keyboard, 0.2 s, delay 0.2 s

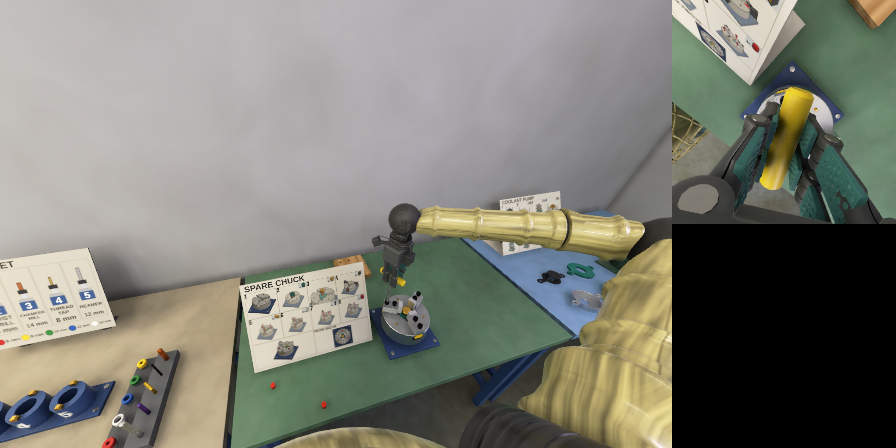R 187 569 515, 0 100 0, 74 0 68, 20. Base. Camera 834, 0 57 82, 100 0 0

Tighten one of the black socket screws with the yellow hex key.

> w1 q22 x20
